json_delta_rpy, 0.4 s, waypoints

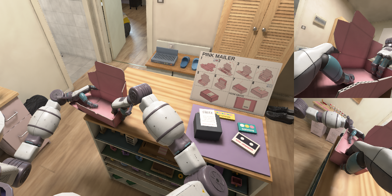R 645 38 919, 1 2 -100, 15 99 3, 4, tips 22 57 151, 30 81 153, 6 83 152. L 731 247 912, 3 -90 -43, -88 18 -43, 76, tips 40 -14 153, 29 -112 155, 6 -110 154. Base. Camera 126 -342 1649, 67 29 -68, 38 -93 -3

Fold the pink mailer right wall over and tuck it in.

{"right": {"position": {"x": 1.6, "y": 2.5, "z": -16.0}, "rotation": {"roll": -0.4, "pitch": 0.7, "yaw": 0.2}, "grip": 0.00, "thumb": {"thumb_x": 2.0, "thumb_y": 19.9, "thumb_z": -8.9}, "index": {"index_x": -0.8, "index_y": -10.0, "index_z": -3.0}, "middle": {"middle_x": 0.0, "middle_y": -0.8, "middle_z": -0.1}}, "left": {"position": {"x": 1.2, "y": -4.0, "z": -11.8}, "rotation": {"roll": 1.0, "pitch": -1.6, "yaw": -0.2}, "grip": 0.70, "thumb": {"thumb_x": -18.6, "thumb_y": 8.2, "thumb_z": 0.2}, "index": {"index_x": 0.7, "index_y": 2.3, "index_z": 0.4}}, "base": {"forward": 0.0, "left": 0.2, "turn_left": 0.0}}
